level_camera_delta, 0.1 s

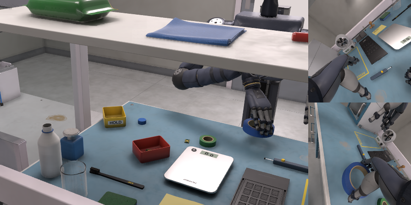R 409 589 1175, 1 100 -3, 28 -3 -96, 96, tips 15 -13 123, 21 108 123, 4 106 125, -13 103 121, -27 96 107. L 502 462 1008, 0 100 0, 46 0 89, 96, tips 15 12 123, 21 -106 124, 4 -106 125, -13 -107 122, -28 -104 102. Camera 656, 1 40 92, 100 -3 0

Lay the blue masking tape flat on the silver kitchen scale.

R472475476499508500495t500550502i500472506m500483501r501493501l499503499 L500500500
